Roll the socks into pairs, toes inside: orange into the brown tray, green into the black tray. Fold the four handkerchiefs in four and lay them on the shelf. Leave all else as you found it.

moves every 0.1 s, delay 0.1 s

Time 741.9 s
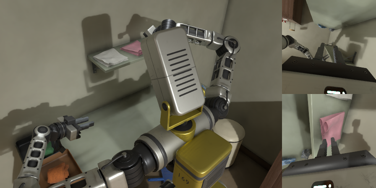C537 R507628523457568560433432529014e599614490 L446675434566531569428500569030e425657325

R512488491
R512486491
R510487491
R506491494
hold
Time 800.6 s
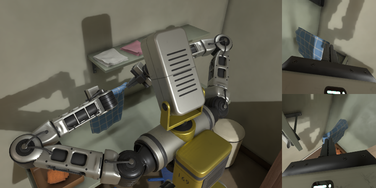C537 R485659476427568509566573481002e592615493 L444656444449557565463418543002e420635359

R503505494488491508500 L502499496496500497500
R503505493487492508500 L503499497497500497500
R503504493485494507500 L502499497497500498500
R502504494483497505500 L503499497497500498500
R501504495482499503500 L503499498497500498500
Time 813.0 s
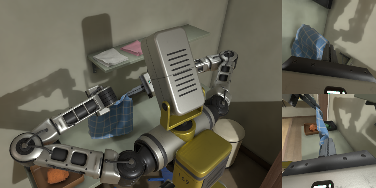C537 R485665470411539478463464585002e604632497 L446659442453564561458423548002e420634359

R501496507514500497500e500497499 L499506501502500501500
R501496508513500497500 L499506502502500502500
R500495507513500498500 L499506502502501502500
R500495507514500498500 L499506501502501501500
R501495507513500497500 L499506501502500501500
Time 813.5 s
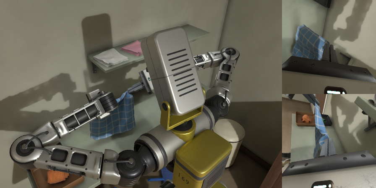C537 R485663474413547489461444573002e603629496 L445662443452560564460420545002e419637359

R501496505510501498500 L500505501
R501497504507501499500 L500504501501500501500
R500499502504500499500
hold
hold
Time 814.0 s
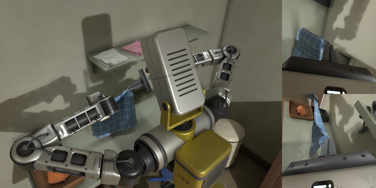C537 R485662475413550494460439568002e603627495 L445664443452559565461419544002e419638359

hold
hold
hold
R501500499
hold
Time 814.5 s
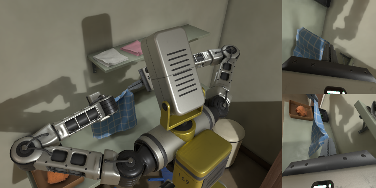C537 R486662475413550494460439568002e603627495 L445664443451559565461419544002e419638359

R500500500
hold
hold
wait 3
R501507500503499499500 L500507500e499500498
R501514501506498498500e497509505 L500514501
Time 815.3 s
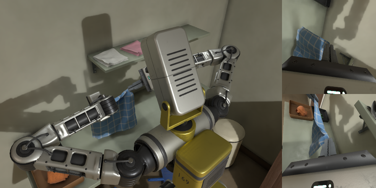C537 R486663475414550494459438567002e603627495 L445665443452559565461419544002e419638359

R499522502510497497500e493517509 L498521503
R497528505512497497500e490519510 L497527505
R494528508511497498500e489521510 L493529508
R491526512509499498500e487521510 L491526512
R488523516506501498500e485520509 L488523515
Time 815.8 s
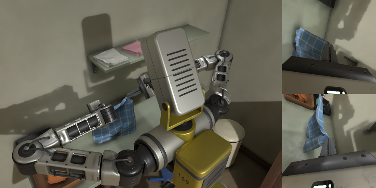C537 R482678480416555501453428551002e597637501 L442680448452559565461419544002e418645361

R486519520504502498500e486519508 L486520518
R485518521503502499500e485517506 L485517519
R484517521503502500500e487519506 L485516520
R484516521503503500500e485522505 L485517520
R484517522502503500500e487517504 L485517520
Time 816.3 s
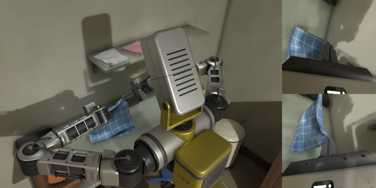C537 R473688491418556508454426550002e589648504 L433690459451559565461419544002e418650364

R484517521502502500500 L485516520
R484515521502502500500e485512503 L485515520
R484515521502501500500e486515502 L484515520e501504505
R484516522503500500500 L485516520e502506509
R484516521503501500500 L485515520
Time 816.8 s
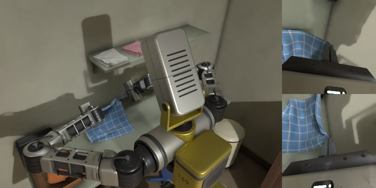C537 R465696502418556511455424548002e581655505 L425698469452559565461419544002e418655370

R485516520502501499500 L485515519
R488513517502500499500 L488513515
R492508512 L492509511
R496504506 L496504506
hold
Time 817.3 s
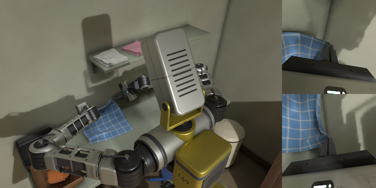C537 R459702510418556513455423546002e574657505 L419704476452559565461419544002e419658375

hold
hold
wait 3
R499501502 L498500502
R497501505 L495500505
R494501507 L493501509
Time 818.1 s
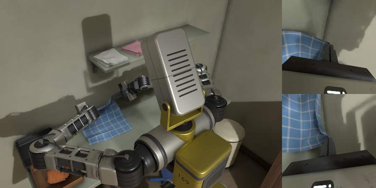C537 R458702510418556513455424546002e574657505 L418704477451559565461419544002e420658375

R492500510501500501500 L492501512
R492501510 L491501512
R493502510 L491500512
R494501508 L492500509
R495500506 L495500507
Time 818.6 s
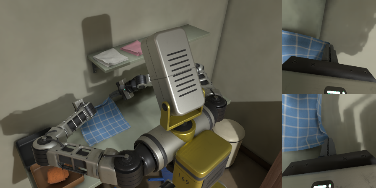C537 R454703516418555514455423545002e570657505 L413704484452559565461419545002e421658380

hold
hold
hold
hold
R503502496501500499500 L502501496
R506504490502499498500e504499500 L505502492499500499500
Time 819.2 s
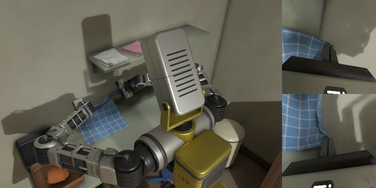C537 R454703516418556514455423545002e569657505 L413704484452559565461419544002e421658380

R510504484503498497500e507498500 L507504488498501498500
R513506481504497496500 L510506485498501498500
R513508479504497496500 L512507483498500499500
R513507479503497497500 L512506482498500499500
R513506479503497497500 L512506482498500498500
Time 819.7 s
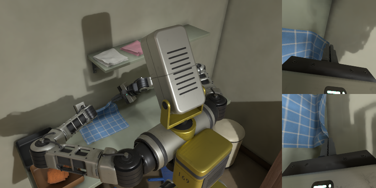C537 R460706506421560514449423538002e574658505 L418707476453562563460422547002e419658374

R513508479503497497500 L511507482498500498500
R512510480503497496500e504502500 L511508482497500498500
R512511480502497496500e502500500 L511510483497500498500e498501492
R512512481502498495500 L510513483497500498500e499501494
R512514482502498495500 L510514484
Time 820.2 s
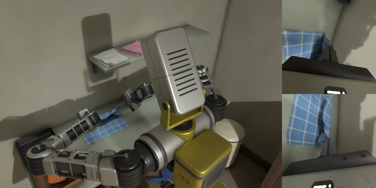C537 R467711495424564513442425531002e577659505 L425711466456566561457425550002e418659369

R510517482502497495500 L510516484498500498500
R510518483503496495500 L509517485497500498500
R510519484503496495500 L509518485497500498500
R510519484503496496500 L509518485498500499500
R510517483503496497500 L510517484
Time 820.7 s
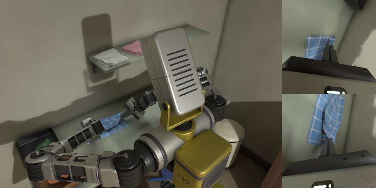C537 R473721486430570513434429524002e577664505 L430721458458570558454429554002e418664365

R511514483503496498500e504515497 L510514484
R510510486503497499500 L510510487
R507506490503498500500 L507507491
R504503495 L503503495
R501502499500499500500
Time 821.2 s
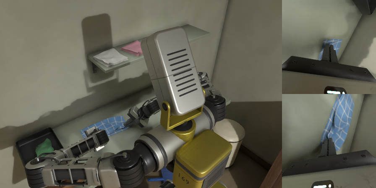C537 R478727479430571513431429516002e579669504 L435727451458570557454429554002e419667362

R500501500
hold
hold
R502501499
R503501498 L500500500
R503501498
